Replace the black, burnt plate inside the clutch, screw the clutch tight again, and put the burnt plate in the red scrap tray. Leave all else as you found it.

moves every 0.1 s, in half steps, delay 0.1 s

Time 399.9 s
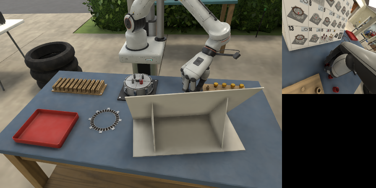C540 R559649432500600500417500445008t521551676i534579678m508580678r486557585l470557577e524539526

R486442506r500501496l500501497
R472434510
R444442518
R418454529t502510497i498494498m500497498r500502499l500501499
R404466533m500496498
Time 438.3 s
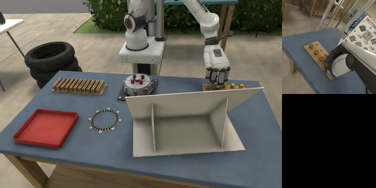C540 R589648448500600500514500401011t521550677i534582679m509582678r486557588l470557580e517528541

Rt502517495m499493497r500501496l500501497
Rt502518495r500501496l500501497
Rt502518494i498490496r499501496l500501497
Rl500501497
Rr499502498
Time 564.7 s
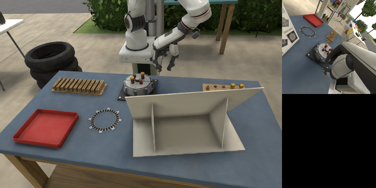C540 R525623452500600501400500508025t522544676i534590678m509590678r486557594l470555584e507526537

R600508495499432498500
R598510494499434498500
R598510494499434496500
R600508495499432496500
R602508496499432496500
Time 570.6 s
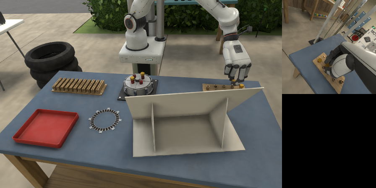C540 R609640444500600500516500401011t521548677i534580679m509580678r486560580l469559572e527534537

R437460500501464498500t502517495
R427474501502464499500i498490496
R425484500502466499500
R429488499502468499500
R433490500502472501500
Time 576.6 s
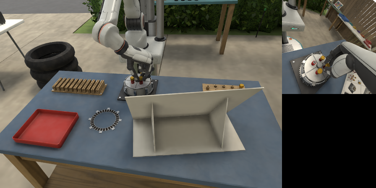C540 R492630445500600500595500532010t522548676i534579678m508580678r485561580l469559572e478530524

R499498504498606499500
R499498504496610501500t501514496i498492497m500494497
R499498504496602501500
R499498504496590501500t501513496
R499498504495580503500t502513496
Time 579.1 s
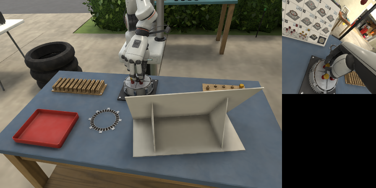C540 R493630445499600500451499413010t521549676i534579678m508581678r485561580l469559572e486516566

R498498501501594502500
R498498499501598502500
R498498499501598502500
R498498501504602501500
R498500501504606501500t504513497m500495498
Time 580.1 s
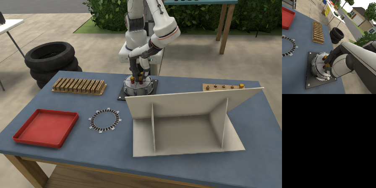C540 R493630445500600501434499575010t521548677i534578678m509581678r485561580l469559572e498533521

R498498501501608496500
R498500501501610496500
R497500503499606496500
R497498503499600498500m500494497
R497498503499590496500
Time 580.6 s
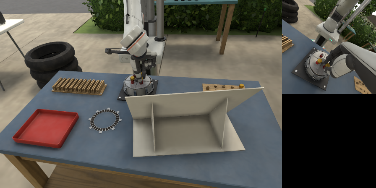C540 R492630445501600501528499596010t522548677i534578678m509581678r485561580l469559572e487540510

R498498501497554495500
R498498501497518495500
hold
hold
R498498501t502509497i498495498m499495498
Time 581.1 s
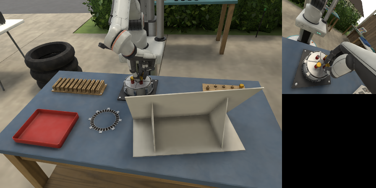C540 R492630445503600500558498582010t522548677i534579678m509581678r485561580l469559572e482538513

R496498499t500503499i499498499m500499499
Rt500499500i500501500m500501500
Rt500498500
Rt500497500i500501499m500501499
Rt500497500i500501499m500502499
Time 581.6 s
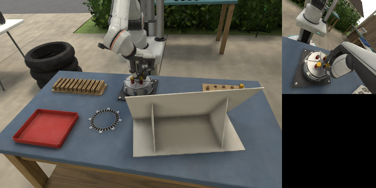C540 R492630445503600500557498582014t522547676i535581678m509583678r485561580l469559572e481538513

Rt500497500i500503500m500503500
R499496502500494500500t500499500
R499490502500460500500
R501484502498426499500t500501500
R504484501500406500500
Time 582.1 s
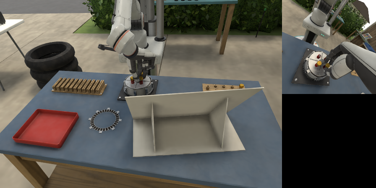C540 R492629445504600500540498592020t521544676i535584678m509587678r485561580l469559572e483539512

R504488501501400502500i500501500r500499501l500499501
R504494499501398502500i499503500r500497504l501498505
R504498501501394502500r501496506l500498504
R503498503501390502500r500498508l501498508
R503496505501392502500m500501500
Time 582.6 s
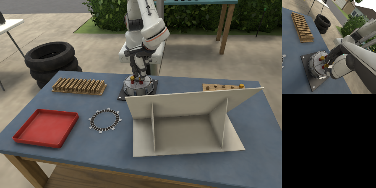C540 R493627444503600502448500585021t522545676i534587678m509587678r486557585l469557577e494537515

R501496504501394504500r500500503l501500504
R501498504499392502500r500500503l501500503
R503498505499390502500r500500503
R501496504498394501500r500500503
R501496504498394499500r500500502l500500501
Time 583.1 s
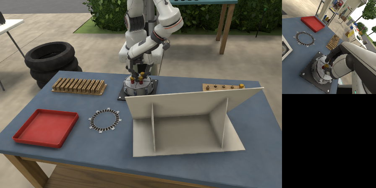C540 R493627445498600504400498500021t521545676i534587678m509588678r486557592l470556584e497524535

R500496506498400499500
R500496508498402499500
R500498508499404498500
R498498506497412497500
R498496506497434497500
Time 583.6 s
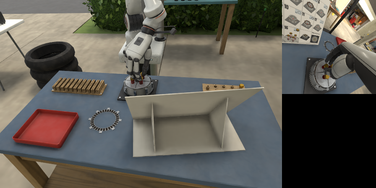C540 R493627445496600502440499420021t521545676i534587678m509588678r486557593l470556585e488516561

R498496506497454497500
R499498502499462498500
R498498501499464498500
R497498503499464498500
R497498503499464498500
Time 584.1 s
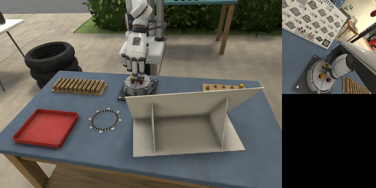C540 R493626445497600500480499402021t521545676i534587678m509588678r486557593l470556585e485515570

R498498501499468498500
R498498501499472498500
R498498501499472498500
R498498501501472498500
R498498501501474498500
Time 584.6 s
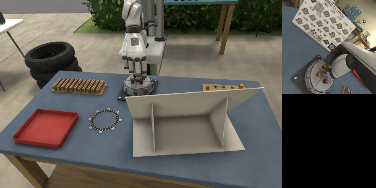C540 R492626446497600498509498400021t521545676i534587678m509588678r486557593l470556585e485515571

R499498502501472498500
R499500502499472498500
R498500501499468498500
R498500501501462498500
R498498501501458498500
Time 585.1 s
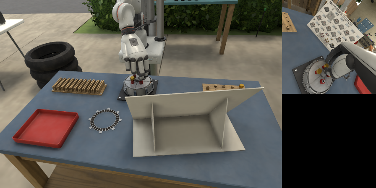C540 R492626446498600497537498407021t521545676i534587678m509588678r486557593l470556585e485515568

R498498501501456498500
R498498501501456498500
R498500501501446498500
R498502501502430499500
R496502501502416499500
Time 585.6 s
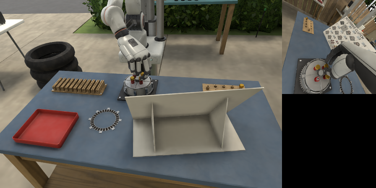C540 R492626445499600496575498434021t521545676i534587678m509588678r486557593l470556585e482516559

R496504499503406497500
R496510499505398497500
R496518499504394499500
R496520499504402499500
R498512501506440500500
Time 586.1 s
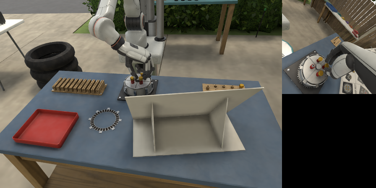C540 R492629445503600495596498528021t521545676i534587678m509588678r486557593l470556585e477528528

R499504504506482502500
R499500504
hold
Rt500503500i500497500m500497500
Rt500502500i500499500m500498500
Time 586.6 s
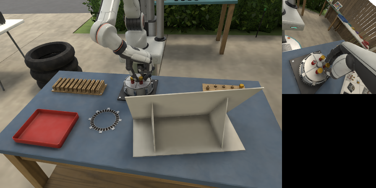C540 R492630445503600498593498536021t521545676i534587678m509588678r486557593l470556585e477530524

R499498502t500506499i499497499m500496499r500500498l501500498
Rt500499500i500499500m500499500r500500501l501500500
Rt500504499i500497500m500497499r500500499l500500499
Rt501509498i500495499m500496498r500500496l500500497
Rt501512497i499494498m500494498l501500496
Rr500500496l501501496
R499498502500510500500t501511497i499494498m499494498r500500496l501501496
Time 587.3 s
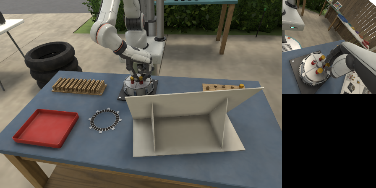C540 R492630445503600498593498536012t522550676i534583678m509583677r486557589l470556581e477530524

R501498504500548500500r500501496
R501500504500588500500t501512497r500501496l500501497
R500498506498604501500r500501496l500501497
R500498506496606501500
R501500504496596501500r499501497l500501497
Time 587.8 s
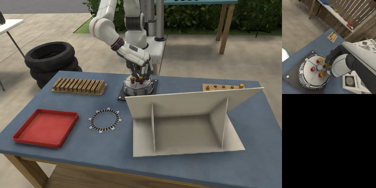C540 R492630445501600499598499482011t521550676i534583677m508582677r486558583l470558575e477523538

R501500504496588501500
R501498504496576501500r499502498l500501498
R501498502495558503500
R501500502497546503500
R501500502497540503500
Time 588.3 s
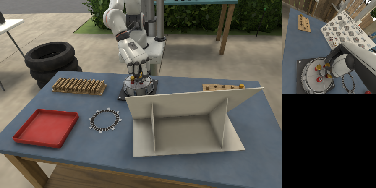C540 R492630445499600498559499419011t521550676i534583677m508582677r486560580l469559572e483516560

R501500502498540501500
R501500502498538501500
R501500502499532502500
R499500502499528502500t503511496r500502499
R499500502499526502500
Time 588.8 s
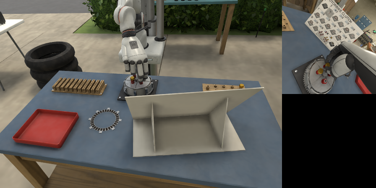C540 R492630445498600498526498404011t521551676i534583677m508582677r486560580l469559572e485515567

R501500502499524502500
R500500500499524502500
R499500502499526502500
R501500502499526502500
R499500502501526502500
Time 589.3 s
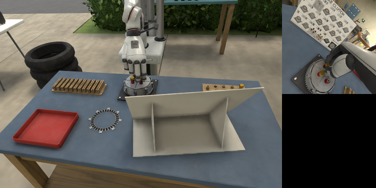C540 R492630446497600498502498400011t521551676i534583678m508582677r486561579l469559572e485515570

R500500500501528502500
R500500500499534502500
R499500502499536502500
R500500500501536502500
R500500500501538502500
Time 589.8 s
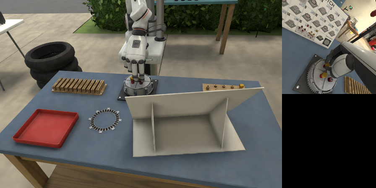C540 R493630446497600499473498404011t521551676i534583678m508582677r486561579l469559572e485515569

R500498500499544502500
R500500500501564502500
R499500498501584504500
R499498498501592504500i498493498
R499498498501596502500
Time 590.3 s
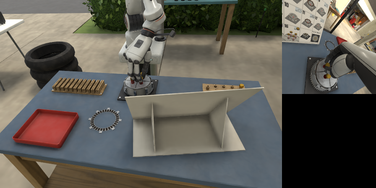C540 R493630446497600501428498431011t521550676i534583677m508581677r486561579l469559572e489516558

R499500498503602503500
R498500499504606501500
R496500499504608501500
R496500499504610501500
R496500499502610499500
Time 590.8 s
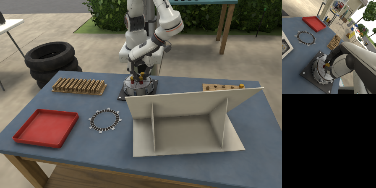C540 R493630445498600503402497519011t521550676i533582678m508581677r486561579l469559572e498526532

R496500501502610499500
R496500501502610499500
R496500501502608499500
R495500503501606496500
R497500503499606496500
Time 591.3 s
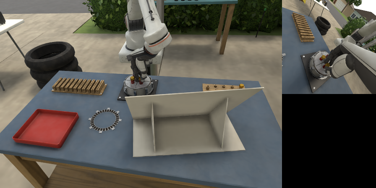C540 R493630445501600504464497593011t521550676i533582678m508581677r486561579l469559572e494540512

R496500505499602498500
R496498505499600496500
R497498503499586496500
R497498503499546496500
R499498504497514495500
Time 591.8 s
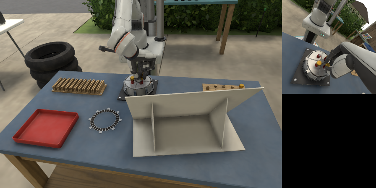C540 R492630445504600501553497585011t521550676i533582678m508581677r486561579l469559572e482539512

hold
hold
Rt502508498i499496499m500498499
R497498503t500501500i500499500m500499500
Rt500499500i500501500m500501500
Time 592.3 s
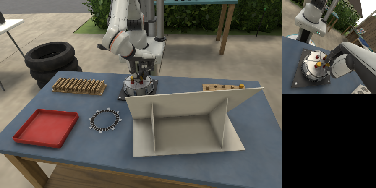C540 R492630445505600500558497582011t521550676i533582678m508581677r486561579l469559572e481538513

Rt500499500i500502500m500502500
Rt500499500
hold
Rt501499500
R499498502500494500500
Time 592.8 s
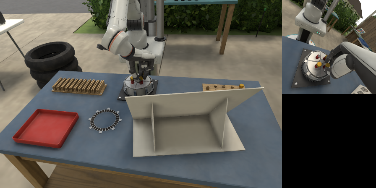C540 R492630445506600500558497582016t520548676i533584678m508584677r486561579l469559572e481538513

R499492502500462500500
R500484500500428500500t500501500
R502482499500410500500m500500499
R502488499502404501500i500501500r500500501l500500501
R504494499501400502500t500499500i500502500m500502500r500499502l500499502
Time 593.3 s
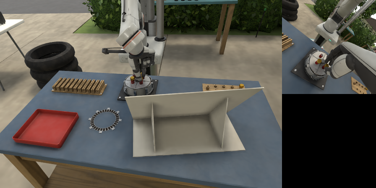C540 R492628445506600502507498600015t521548676i533584678m508584677r486561579l469559572e486540511

R504498499501398502500m501503501r500497508l501497507
R503498503501394502500r500498505l502496507
R501498502501392502500t500499501i500501500r500498509l501498507
R503496503499390502500r500499507l500500505
R503496505499390502500r500499506l500501504
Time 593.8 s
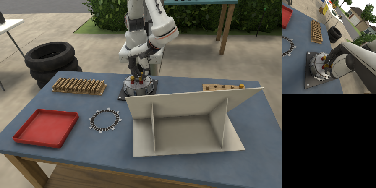C540 R493628444502600506421497561020t521546677i533587678m509587678r486558589l470555581e497535518

R503494505499392502500t501500500l501500502
R501496504498392501500l501500501
R501496504498392499500
R502496507498398499500
R500496506498404499500
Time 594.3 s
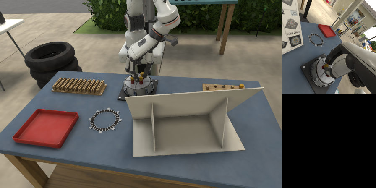C540 R493627445495600505406497465020t521546677i533587678m509587678r486557594l470556584e495521544

R500498508499404498500
R500496508499406498500
R498496506497428497500
R497496503497448497500
R497498503497458497500
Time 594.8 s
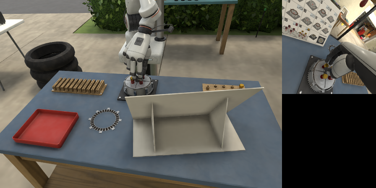C540 R493627446493600501459498409020t521546677i533587678m509587678r486557594l470556584e486516566

R497498503499460496500
R497496503499462496500
R497498503499464498500
R498498501499468498500
R498496499499472498500
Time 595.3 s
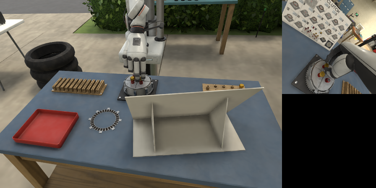C540 R493627446494600498494498400020t521546677i533587678m509587678r486557594l470556584e485515571

R498496501499474498500
R498498501499474498500
R498500501499474498500
R498498501501474498500
R498498501501474498500
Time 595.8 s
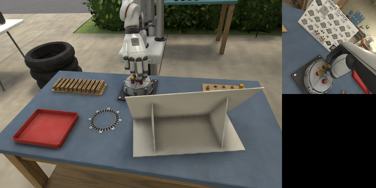C540 R492627446495600497519498402020t521546677i533587678m509587678r486557594l470556584e485515571

R498498499499470498500
R498500501499466498500
R498498501501462498500
R498498501501460498500
R498498501501462498500
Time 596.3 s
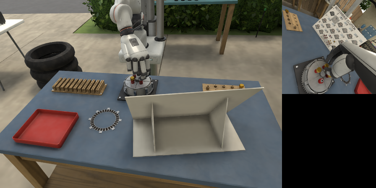C540 R492627446496600495549497413020t521546677i533587678m509587678r486557594l470556584e484515567

R498500501501460498500
R496500501501444498500
R496500501501430498500
R496502499503418497500
R496506499505408497500
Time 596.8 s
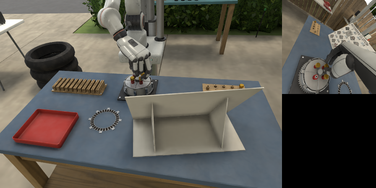C540 R492627445499600493586497449020t521546677i533587678m509587678r486557594l470556584e481517555

R494510498504400499500
R494516498504394499500
R496520499504406499500
R498514499504448499500
hold
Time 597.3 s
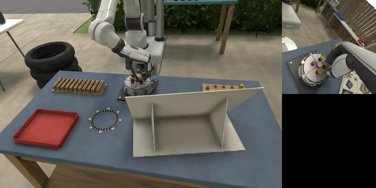C540 R492630445505600495594497534020t521546677i533587678m509587678r486557594l470556584e476528528

hold
hold
R499500502502500501500
Rt500502500i500499500
Rt500503499
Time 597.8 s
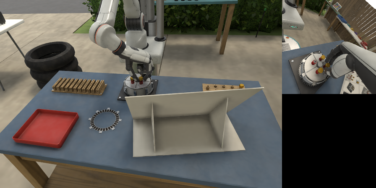C540 R492630445505600497593497536020t521546677i533587678m509587678r486557594l470556584e476530525

Rt500506498i500498499m500498499r500500498l500500499
Rt500503500i500497500m500497500r500500501l500500501
Rt500498500i500496500m500496500r500500501l500500501
Rm500500501
Rm500502500
R499498502499532502500t500506499m500498499r500500499l501500499
R499498504499576502500t501511498i499497499m500495498r500500496l501500496
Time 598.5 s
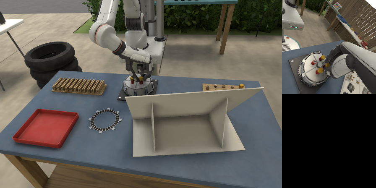C540 R492630445505600497593497536016t521547676i534583678m509585678r486557594l470556585e476530525

R498496506498600499500t501511497i499496498
R501496504496606499500t502511497i499495498m499496498r500500496l501501496
R501496504496598501500t502512497i499494498m499495498r500500496l501501496
R503494505495592503500r500500496
R503496505495582503500r500501496l500501497
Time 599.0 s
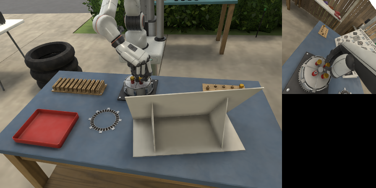C540 R492631445501600496589498454012t521550676i534583677m508582677r486557588l470556579e479519547

R501496502495564503500r500501496l500501497
R501496502496546501500
R501496502496538501500r499501496l500501497
R501496502497538503500
R501496502499538504500
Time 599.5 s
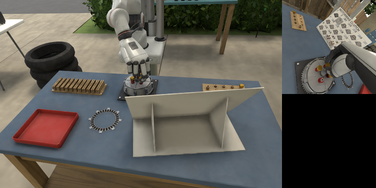C540 R492630445498600495551497414011t521550676i534583678m508582677r486558582l470558574e484516563

R499496502498536501500r500502498l500501499
R499496502498530501500
R500496500499526502500
R500498500499524502500
R499496502499522502500
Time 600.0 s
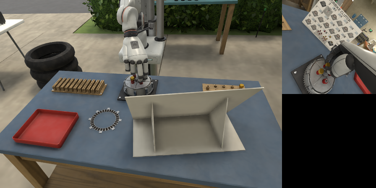C540 R492630446496600496522497402011t521551676i534583678m508583677r486560580l469560572e485515569

R501496502499522502500
R500498500499524502500
R500496500499524502500
R500496500499524502500
R500498500499528502500
